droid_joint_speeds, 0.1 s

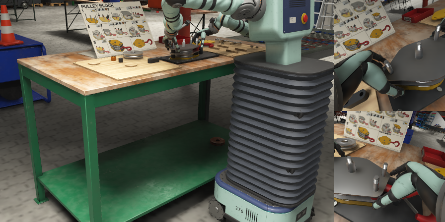R joints 57 20 -57 113 48 -96 127, 440 106 911, 0 55 -84, 100 -2 -1, 53, tips 13 -5 105, 13 84 105, 5 37 62. L joints 54 97 -68 128 64 -29 82, 436 272 909, -2 -43 -90, -100 2 2, 46, tips 12 0 104, 14 -81 105, 5 -36 62. Torso joints 231. Base. Camera -866 1477 1248, 70 -62 -35, -66 -75 1

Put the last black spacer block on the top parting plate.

[0.01, 0.05, 0.05, 0.07, 0.08, -0.05, -0.01, 0.30, 0.000, 0.000, 0.000, 0.000, 0.000, 0.000, 0.000, 0.000, 0.000, 0.04, 0.09, -0.02, 0.00, 0.17, 0.05, -0.16, 0.40, 0.000, 0.000, 0.000, 0.000, 0.000, 0.000, 0.000, 0.000, 0.000, 0.000, 0.000, 0.000, 0.00]
